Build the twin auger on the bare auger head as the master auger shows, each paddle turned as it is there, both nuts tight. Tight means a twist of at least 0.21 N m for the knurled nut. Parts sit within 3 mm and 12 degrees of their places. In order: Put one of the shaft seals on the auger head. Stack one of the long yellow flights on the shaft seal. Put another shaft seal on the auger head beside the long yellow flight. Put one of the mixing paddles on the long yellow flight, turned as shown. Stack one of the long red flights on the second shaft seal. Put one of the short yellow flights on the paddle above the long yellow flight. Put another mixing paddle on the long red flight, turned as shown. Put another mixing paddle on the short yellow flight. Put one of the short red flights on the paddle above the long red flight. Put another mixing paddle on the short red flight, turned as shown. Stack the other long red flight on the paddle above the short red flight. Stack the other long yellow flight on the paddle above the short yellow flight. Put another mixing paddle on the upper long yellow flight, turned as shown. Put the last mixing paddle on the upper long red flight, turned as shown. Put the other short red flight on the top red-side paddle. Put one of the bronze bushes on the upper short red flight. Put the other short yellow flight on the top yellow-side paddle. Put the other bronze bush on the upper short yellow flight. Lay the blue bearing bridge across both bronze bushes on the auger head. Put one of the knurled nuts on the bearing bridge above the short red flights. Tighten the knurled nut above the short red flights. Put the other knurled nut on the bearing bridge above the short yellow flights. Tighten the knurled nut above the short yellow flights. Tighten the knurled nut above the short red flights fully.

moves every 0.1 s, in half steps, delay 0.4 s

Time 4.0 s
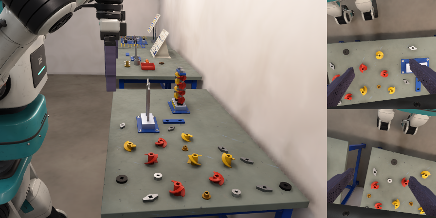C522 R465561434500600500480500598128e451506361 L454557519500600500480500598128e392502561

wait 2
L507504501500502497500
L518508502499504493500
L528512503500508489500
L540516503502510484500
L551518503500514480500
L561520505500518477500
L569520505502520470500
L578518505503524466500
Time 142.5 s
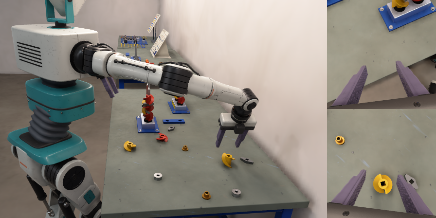C522 R574641494497590543600500508072e511557436 L437634621542591493484500401067e336556631

R500516500
R500536500
R500560500
R500570500
R500550500
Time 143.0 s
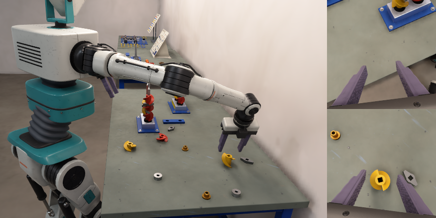C522 R576644493497591542600500507072e512557438 L437634621542591493484500401067e336556631

R500520500
hold
hold
hold
R501500499500500500471
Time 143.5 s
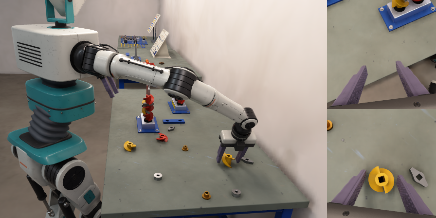C522 R576658493497591542600500507072e515561443 L437634621542591493484500401067e336556631

hold
hold
hold
hold
hold
hold
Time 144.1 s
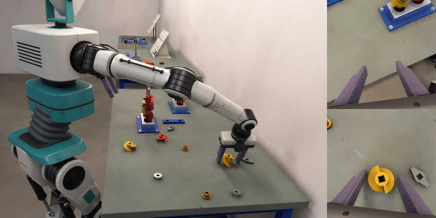C522 R576659493497591542600500507072e515561443 L437634621542591493484500401067e336556631

hold
R496476507
R491450517500502500500
R481438538500504500500
R471438559500506500500
R467442572500506500500
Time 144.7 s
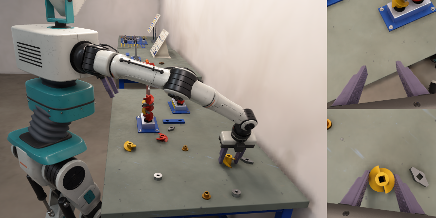C522 R576659493497591542600500507055e515561443 L437634621542591493484500401067e336556631

R463446576501506501500
R463450579501506501500
R463454579501506501500
R458456580501506501500
R458456580500506500500
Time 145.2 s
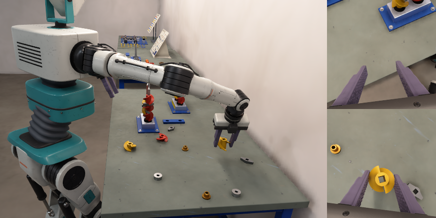C522 R570643505500591542600499503055e512557437 L437634621542591493484500401067e336556631

R456456577500506500500
R453456575501504501500
R450456572501504501500e518490530
R446456570501506501500e517486534 Le499496501
R441456569500506500500
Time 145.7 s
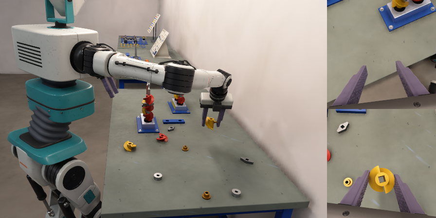C522 R560631525502591542600499497055e514556439 L437634621542591493484500401067e336556631

R440458565500506500500
R436456560501506501500
R433456557501506501500
R430456555499506501500e514480545
R427456552499506501500e514478551
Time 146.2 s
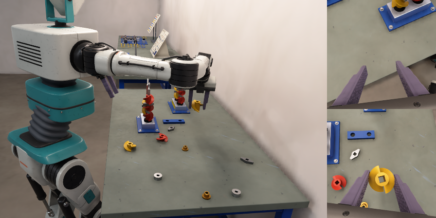C522 R544618548504591542600499491055e518553448 L437634621542591493484500401067e336555631

R426458550500506500500e511476554
R425460549501506501500
R425462549501506501500
R423464550500504500500
R423470553500504500500
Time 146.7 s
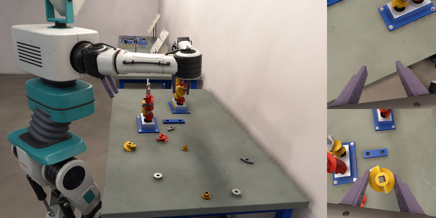C522 R525605563506591541599500485055e522549460 L437634621542591493484500401067e336556631

R423476556500506500500
R425484560500506500500e488470588
R427492560501506501500
R443502550501504501500
R462508538501502501500
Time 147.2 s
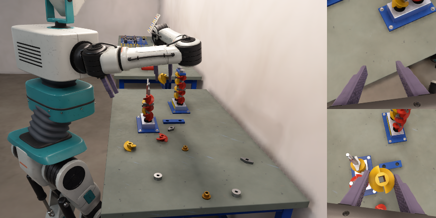C522 R506596576509591541598500480055e523543479 L437634621542591493484500401067e336556631

R480506520
hold
R500500500500500500500
hold
R500502500
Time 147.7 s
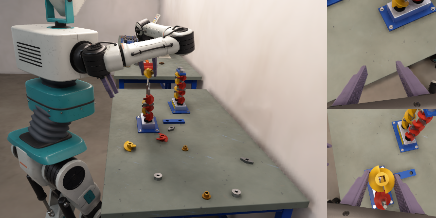C522 R487594592510591541597500475055e519538500 L437634621542591493484500401067e336556631

R500504500
R500510500
R500514500
R500518500
R501526501
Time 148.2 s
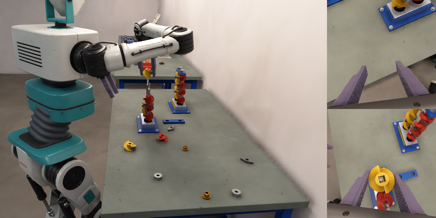C522 R486594593510591541597500475055e519538501 L437634621542591493484500401067e336556631

R500536500
R501538499
R500538500501502499500
R500550500
R500562500e501522504
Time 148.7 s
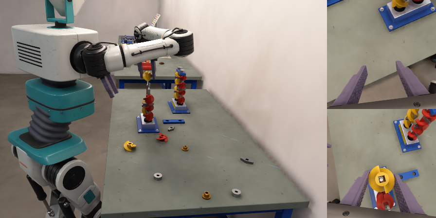C522 R486599593510591541597500475055e519540502 L437634621542591493484500401067e336556631

R500566500
R500562500
R500546500
R500526500500500500512
R500510500
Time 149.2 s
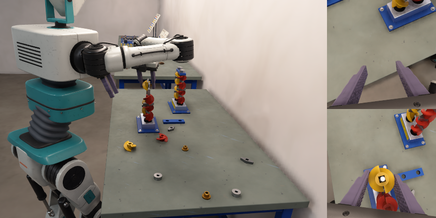C522 R486613593511591541597500474055e520546503 L437634621542591493484500401067e336556631

hold
hold
hold
hold
hold
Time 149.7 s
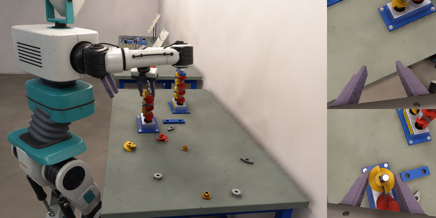C522 R486623593511590541597500474055e520551503 L437634621542591493484500401067e336556631

hold
R507496524497500500500
R518492550494504503500
R533498560486512506500
R549508556479518507477
R563520536474522508500
R573532509474522511500
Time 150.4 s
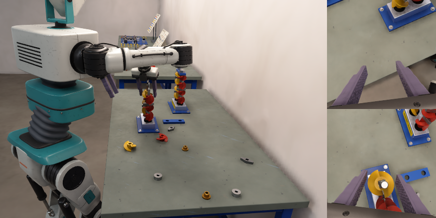C522 R487623596511591540596500474067e519551505 L437634621542591493484500401067e336556631

R574542484477522511500
R568544461477524511500
R556542442477522511500
R543542427480518511500
R533540414489510506500
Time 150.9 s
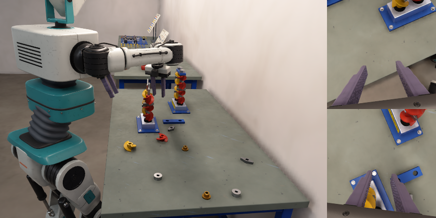C522 R503628605507598517590501456044e512553520 L437634621542591493484500401067e336556631

R526540407496504501500
R521544410e535506418
R515552418
R509552444
R506546472
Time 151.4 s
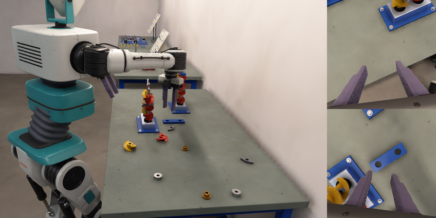C522 R515639589500600500582500443044e515559515 L437634621542591493484500401067e336556631

R501526493
R501508499
hold
hold
R500516500
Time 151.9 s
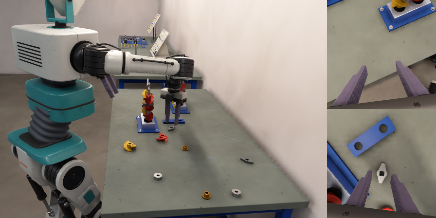C522 R519653570500600499582500443044e521562499 L437634621542591493484500401067e336556631

R499534499
R499540499
R500534500
R500520500
R500506500501502499500
R500502500501502499471
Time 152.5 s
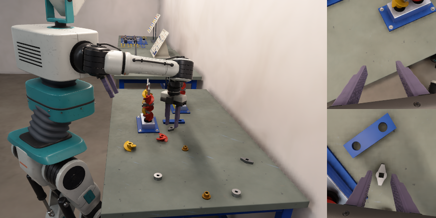C522 R519656570500600499582500443044e520565500 L437634621542591493484500401067e336556631

R500502500500500500500
hold
hold
hold
hold
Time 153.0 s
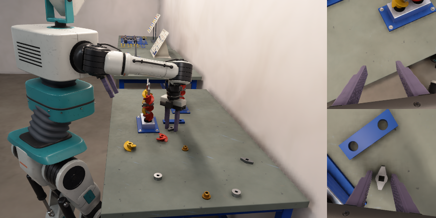C522 R519661570500600500582500442044e520567500 L437634621542591493484500401067e336556631

hold
hold
R499476501500506500500
R494446503500512500500
R487418510500520500500
R479404513499528501500
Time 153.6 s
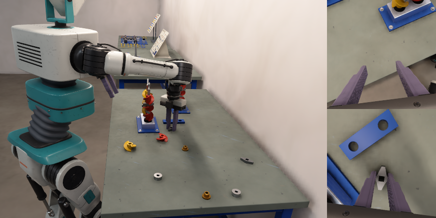C522 R519661570500600500582500442026e520567500 L437634621542591493484500401067e336556631

R474400517499532501500
R470402518500530500500e498452513 Le500502500
R469402520500530500500e496452516
R467404521499530501500e493454518
R464406521499530501500
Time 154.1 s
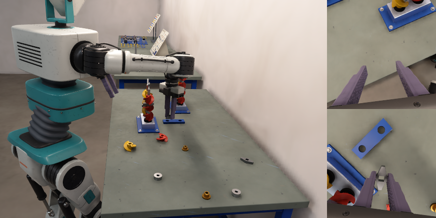C522 R515642573500600500570500428026e521560499 L437634621542591493484500401067e336556631

R462406524499530501500
R456412527499530501500
R450416532500530500500
R440430539500530500500
R432450542500530500500
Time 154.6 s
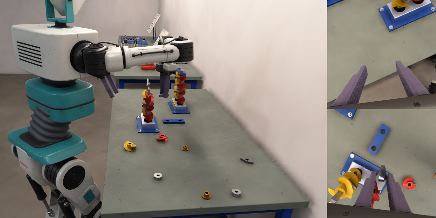C522 R507618578500600500548500412026e520547503 L437634621542591493484500401067e336556631

R437476539500524500500
R454496531500518500500
R476504515
hold
hold
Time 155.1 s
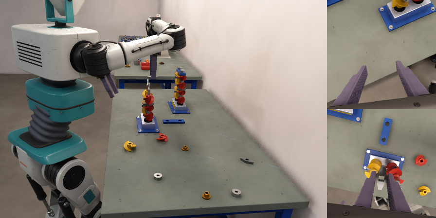C522 R490597588500600500518500402026e513537515 L437634621542591493484500401067e336556631

hold
R500504500500502503500
R499510501499502504500
R500514500
R500518500
